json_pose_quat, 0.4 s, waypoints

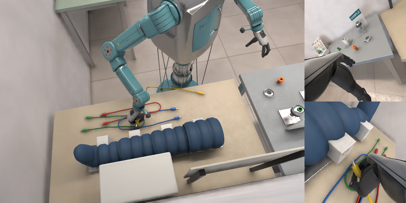R 128 -541 829, 26 17 -95, -48 -83 -28, 0, tips 18 38 106, 20 49 107, 6 45 62. L 340 271 932, 0 0 -100, -100 0 0, 96, tips 15 12 123, 21 -106 124, 4 -106 125. Base. Camera 523 -715 1928, -36 26 -90, 70 71 -7
{"right": {"position": [0.128, -0.541, 0.829], "rotation": [0.117, -0.951, 0.265, -0.104], "gripper": 0.000, "thumb": [0.018, 0.038, 0.106], "index": [0.020, 0.049, 0.107], "middle": [0.006, 0.045, 0.062]}, "left": {"position": [0.340, 0.271, 0.932], "rotation": [0.000, -0.707, 0.707, 0.000], "gripper": 0.096, "thumb": [0.015, 0.012, 0.123], "index": [0.021, -0.106, 0.124], "middle": [0.004, -0.106, 0.125]}, "base": [0.000, 0.000, 0.000]}

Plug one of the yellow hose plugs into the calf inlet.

{"right": {"position": [0.133, -0.521, 0.828], "rotation": [0.068, -0.948, 0.291, -0.110], "thumb": [0.018, 0.042, 0.104], "index": [0.020, 0.047, 0.106], "middle": [0.006, 0.045, 0.063]}}
